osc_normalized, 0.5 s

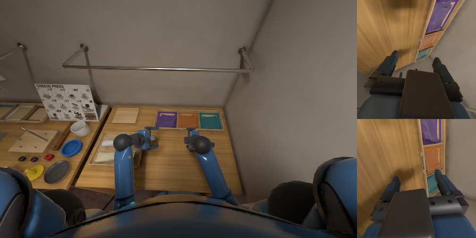R 435 -76 190, 57 13 -81, 82 -5 57, 94. L 443 121 196, 49 -48 -73, 81 -5 58, 94. Base. Camera 102 -3 832, 59 -2 -80, -3 -100 0

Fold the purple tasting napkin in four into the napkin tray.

[-0.025, -0.019, 0.003, 0.000, 0.000, 0.000, -1.00, -0.022, -0.010, 0.005, 0.000, 0.000, 0.000, -1.00, 0.000, 0.000, 0.000]
